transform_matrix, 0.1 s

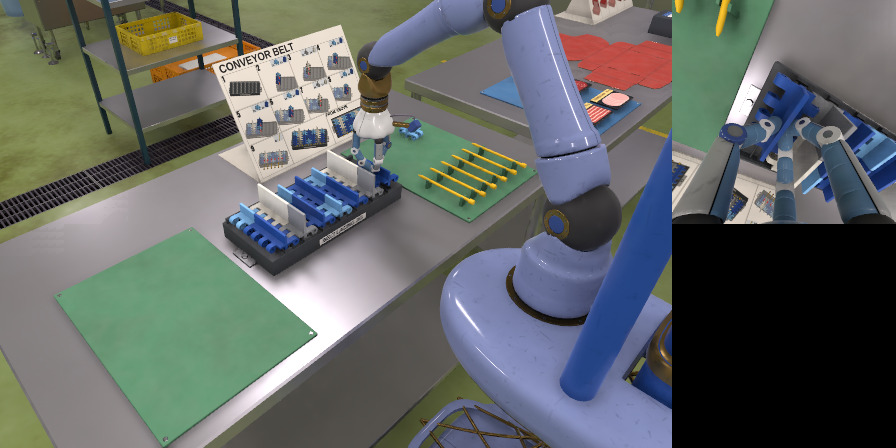R 543 -57 80, -1 -2 -100, 1 100 -2, 1, tips 0 -11 146, 5 5 145, -5 5 144. Base. Camera -137 717 725, 56 -54 -62, -69 -72 0
matrix: -1.000 0.007 -0.012 0.543 0.008 1.000 -0.024 -0.057 0.012 -0.024 -1.000 0.080; gripper: 0.001; thumb: 0.000 -0.011 0.146; index: 0.005 0.005 0.145; middle: -0.005 0.005 0.144
base: 0.000 0.000 0.000

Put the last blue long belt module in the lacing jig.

matrix: -1.000 0.007 -0.012 0.543 0.008 1.000 -0.024 -0.057 0.012 -0.024 -1.000 0.075; gripper: 0.016; thumb: 0.000 0.012 0.132; index: -0.018 -0.010 0.125; middle: 0.015 -0.009 0.126
